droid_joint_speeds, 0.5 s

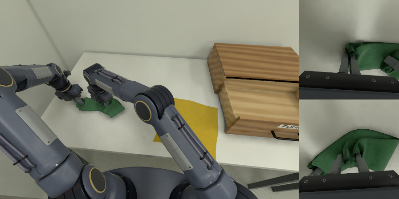R joints -49 82 4 36 -15 70 80, 464 305 28, 6 13 -99, -41 -90 -14, 35. L joints 32 32 2 85 -9 57 -19, 459 432 16, 3 -19 -98, 13 -97 20, 4. Torso joints 430. Base. Camera 47 11 636, 61 6 -79, 10 -99 0

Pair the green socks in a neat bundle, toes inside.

[-0.01, 0.09, 0.00, -0.20, 0.01, 0.10, -0.02, 0.69, 0.00, 0.00, 0.00, 0.00, 0.00, 0.00, 0.00, 1.00, 0.000, 0.000, 0.000, 0.000]
